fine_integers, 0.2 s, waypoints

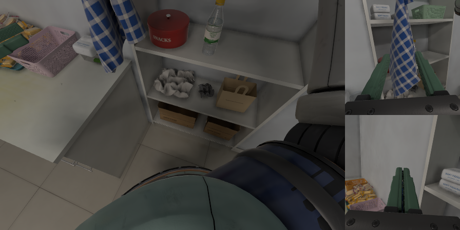R 552 -51 1328, 97 17 18, 17 -99 1, 2. L 526 149 1106, 24 -96 13, -97 -24 2, 50. Head -25 59. Camera 101 -28 1286, 46 -21 -86, -42 -91 0
55154,-5074,132797,-19275,-1784,-23164,179,52612,14922,110630,12844,-9831,14436,5000,-4346,10371

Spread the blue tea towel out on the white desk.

55146,-5074,132791,-19275,-1777,-23155,429,52605,14907,110642,12835,-9849,14438,5000,-4346,10371
